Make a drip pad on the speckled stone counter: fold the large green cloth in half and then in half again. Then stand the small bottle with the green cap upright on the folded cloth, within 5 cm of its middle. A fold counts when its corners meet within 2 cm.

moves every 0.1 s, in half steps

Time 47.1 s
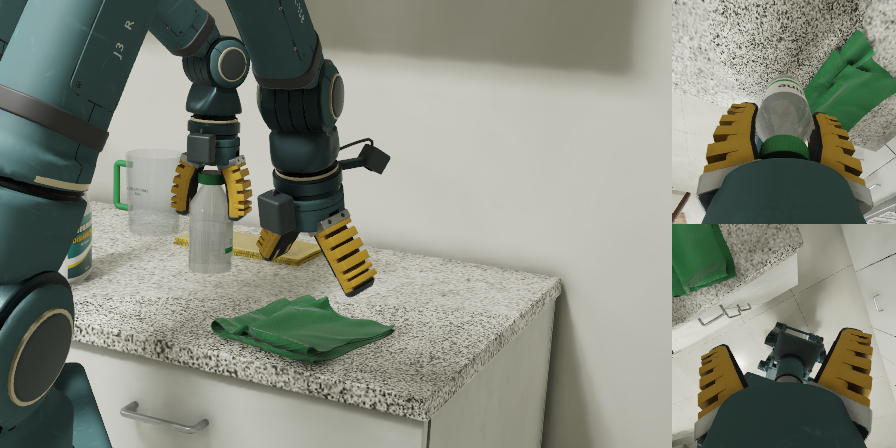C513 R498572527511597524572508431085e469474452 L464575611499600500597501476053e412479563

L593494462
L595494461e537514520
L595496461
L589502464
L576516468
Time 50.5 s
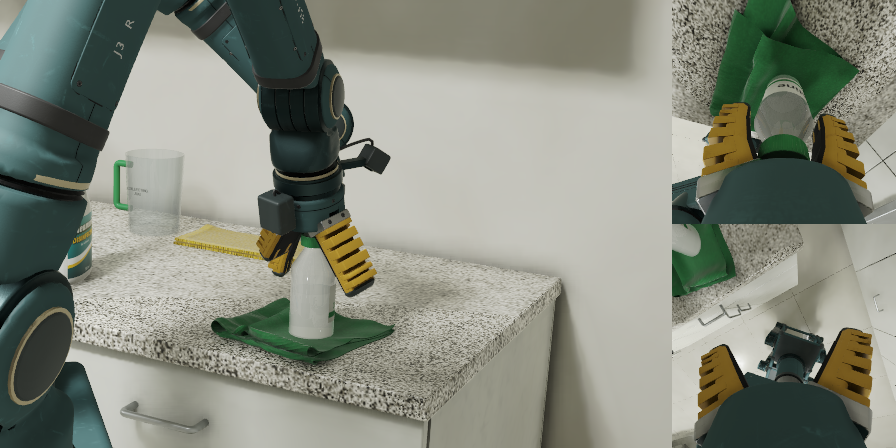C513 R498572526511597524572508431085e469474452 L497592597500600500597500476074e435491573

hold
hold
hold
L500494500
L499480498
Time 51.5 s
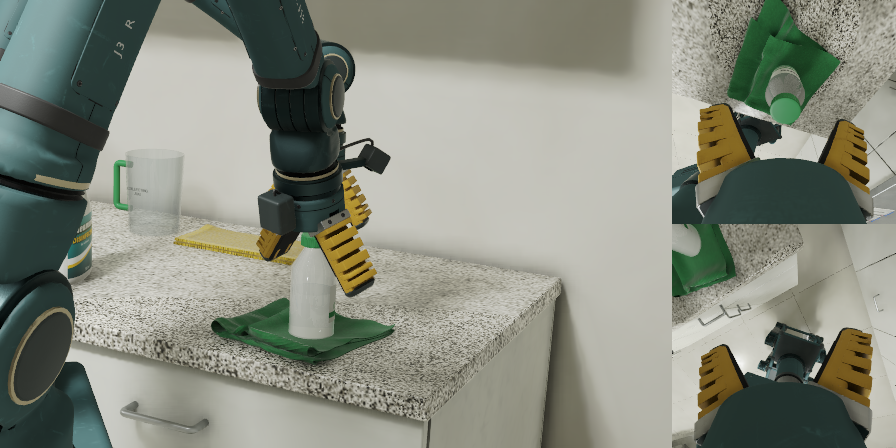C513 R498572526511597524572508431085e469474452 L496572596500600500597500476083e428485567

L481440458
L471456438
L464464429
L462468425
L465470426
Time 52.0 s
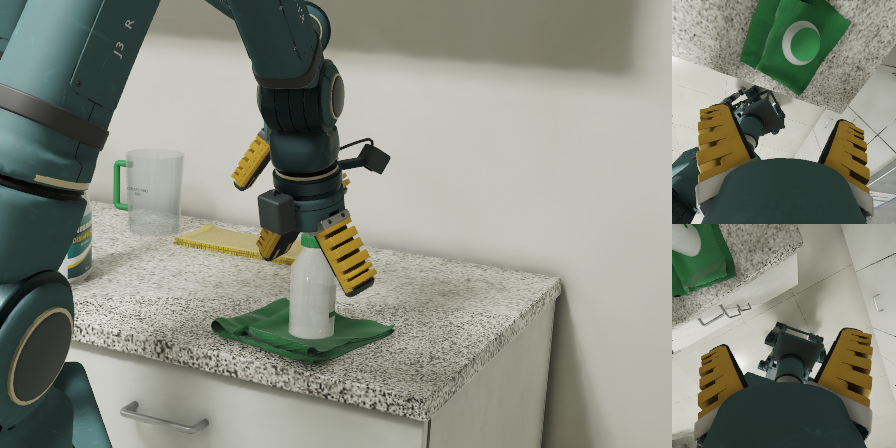C513 R498572526511597524572508431085e469474452 L487561579500600500597500476083e416476557

L471476438
L484488468
L496498493
hold
hold
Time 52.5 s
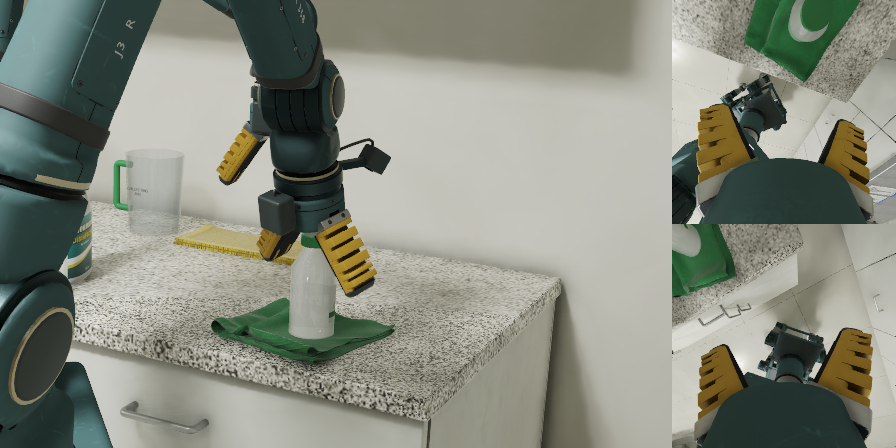C513 R498572527511597524572508431085e469474452 L485559573500600500597500476083e411474552

hold
hold
hold
L500500500
hold
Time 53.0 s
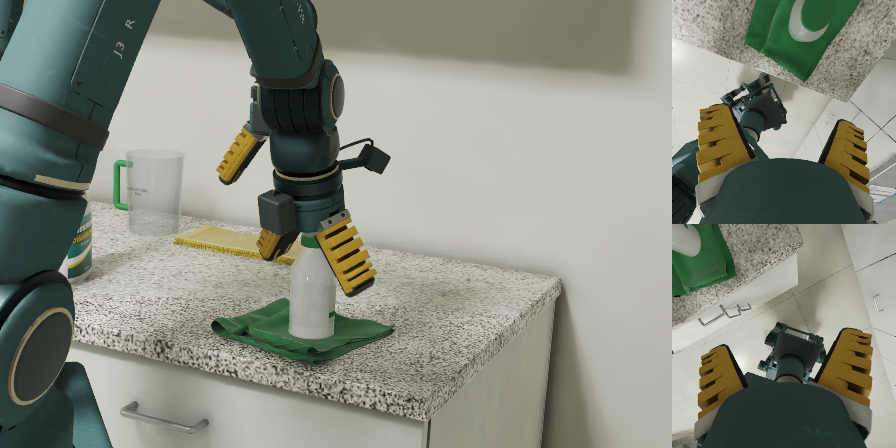C513 R498572526511597524572508431085e469474452 L484559573500600500597500476083e411474552

hold
hold
hold
hold
hold
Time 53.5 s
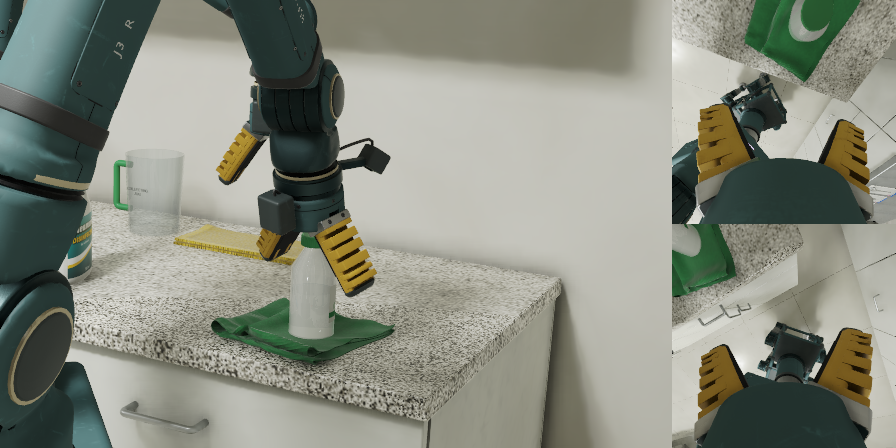C513 R498572526511597524572508431085e469474452 L484559573500600500597500476083e411474552

done
